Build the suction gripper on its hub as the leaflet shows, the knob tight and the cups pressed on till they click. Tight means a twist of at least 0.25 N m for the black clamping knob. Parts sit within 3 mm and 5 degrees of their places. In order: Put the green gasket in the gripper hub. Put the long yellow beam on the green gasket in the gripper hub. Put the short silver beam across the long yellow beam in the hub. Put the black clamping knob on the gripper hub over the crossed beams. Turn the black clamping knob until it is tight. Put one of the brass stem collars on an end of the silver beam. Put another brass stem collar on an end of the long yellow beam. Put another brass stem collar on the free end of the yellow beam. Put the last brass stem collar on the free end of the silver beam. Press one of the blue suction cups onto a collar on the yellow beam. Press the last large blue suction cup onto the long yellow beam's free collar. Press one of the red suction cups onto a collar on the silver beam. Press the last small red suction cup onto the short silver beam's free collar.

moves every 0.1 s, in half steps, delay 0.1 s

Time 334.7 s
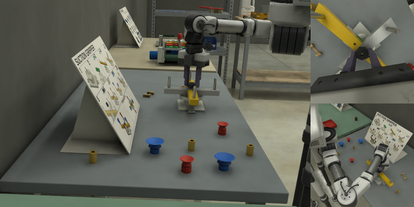C518 R539595585500600500579500439034e624542613

hold
hold
R497502500500500500515
hold
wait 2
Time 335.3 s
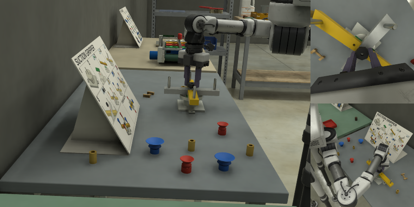C518 R539595585500600500576499435034e624542613

hold
hold
R500500500500494500500
R500500500500454500500
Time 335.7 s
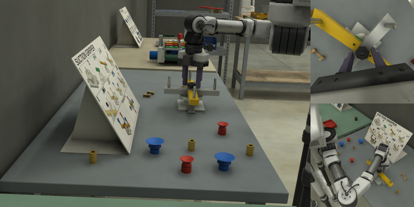C518 R538595585500600500576500435049e624542613

R500500500500412500500
R500500500500390500500
R503500500500388500500e502506499
R501500502500386500500
